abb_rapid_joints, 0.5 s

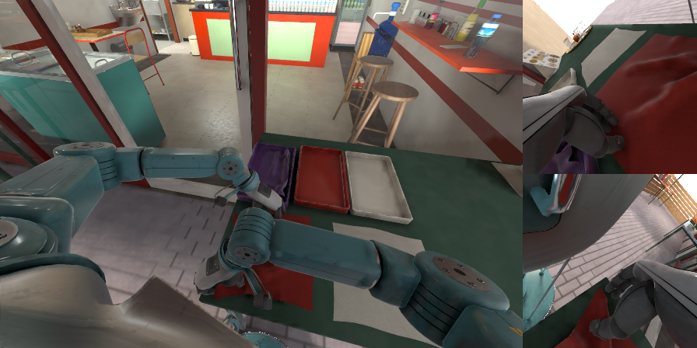R joints 66 -11 -93 96 68 -70 -19, 211 170 32, 9 -13 -99, -55 82 -16, 51, tips 15 14 125, 21 81 125, 4 80 125. L joints 61 55 -76 108 83 -48 -30, 430 170 15, 0 0 -100, -28 96 1, 18, tips 15 -30 124, 21 -63 125, 4 -63 125. Torso joints 299. Base. Head 28 46. Camera 142 38 536, 61 33 -72, 47 -88 0
T_ROB_R: MoveAbsJ [66.3,-10.7,-92.8,95.9,68.4,-69.6,-19.0], vmax, fine, tool0;
T_ROB_R: g_MoveTo 51.2;
T_ROB_R: Set_thumb [15.0,14.1,124.5];
T_ROB_R: Set_index [21.2,81.0,125.3];
T_ROB_R: Set_middle [3.9,79.6,125.1];
T_ROB_L: MoveAbsJ [60.6,55.2,-75.5,107.9,83.0,-47.6,-30.0], vmax, fine, tool0;
T_ROB_L: g_MoveTo 18.0;
T_ROB_L: Set_thumb [14.9,-30.3,124.3];
T_ROB_L: Set_index [21.2,-63.4,125.5];
T_ROB_L: Set_middle [3.6,-63.2,125.2];
Set_torso [299.3];
Set_base [0.0,0.0,0.0];
Set_head [28.0,46.1];

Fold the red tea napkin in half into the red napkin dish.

T_ROB_R: MoveAbsJ [65.3,4.1,-87.1,108.7,68.2,-66.4,-15.9], vmax, fine, tool0;
T_ROB_R: g_MoveTo 50.6;
T_ROB_R: Set_thumb [15.1,14.8,124.5];
T_ROB_R: Set_index [21.6,79.1,125.3];
T_ROB_R: Set_middle [4.0,79.5,125.2];
T_ROB_L: MoveAbsJ [60.5,55.1,-75.6,107.6,83.0,-47.6,-30.2], vmax, fine, tool0;
T_ROB_L: Set_thumb [14.4,-29.9,124.4];
T_ROB_L: Set_index [21.2,-63.4,126.0];
T_ROB_L: Set_middle [4.6,-63.2,125.2];
Set_base [0.0,-0.1,0.0];
